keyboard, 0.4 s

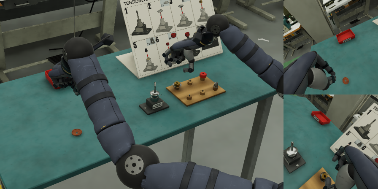R 145 759 1227, -11 98 -13, -83 -2 56, 29, tips 16 16 107, 16 78 108, 6 43 74, -10 41 66, -21 39 59. L -175 669 960, 13 98 12, 67 1 -74, 0, tips 15 -40 124, 18 -51 125, 7 -44 68, -10 -41 61, -22 -40 55. Base. Camera 852, 1 58 82, 100 -3 0

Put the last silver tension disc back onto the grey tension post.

R> d5 f2 w7 j1
